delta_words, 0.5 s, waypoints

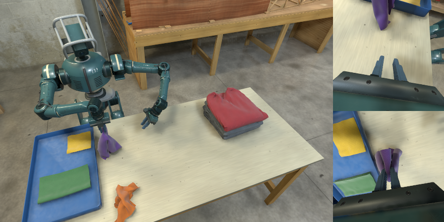R -379 928 779, 0 100 0, 95 0 31, 12. L -157 1032 910, -61 77 -20, -31 0 95, 26. Base. Camera 1938, 0 70 71, 100 0 0

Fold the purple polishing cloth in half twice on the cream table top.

R left 2 near 2 tipaway 0 close 5 L near 1
